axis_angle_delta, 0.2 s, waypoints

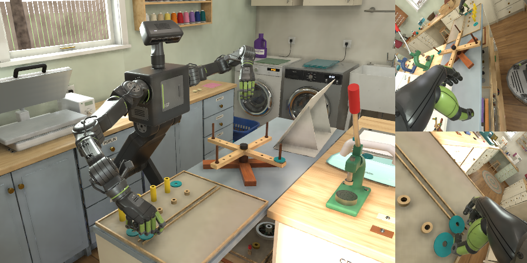R 485 -626 24, 0 0 -100, 97 26 0, 30, tips 16 16 107, 16 78 108, 6 43 74, -10 40 66, -21 39 59. L 317 289 206, -1 0 -100, -46 89 0, 72, tips 15 -3 124, 21 -90 125, 4 -90 126, -12 -91 121, -28 -93 108. Base. Camera 1088 -1209 663, -54 76 -36, 82 57 -2

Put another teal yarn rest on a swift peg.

right position: 0.1 0.2 0.1; gripper: 3.1; thumb: 0.0 0.0 0.1; index: 0.0 0.0 0.0; middle: 0.0 0.0 0.0; ring: 0.0 0.0 -0.1; little: 0.1 -0.1 0.0
left position: 0.0 0.0 0.0; gripper: 7.2; thumb: 0.0 0.0 0.1; index: 0.0 0.0 0.0; middle: 0.0 0.0 0.0; ring: 0.0 0.0 0.0; little: 0.0 0.0 0.0
base: 0.0 0.0 0.0
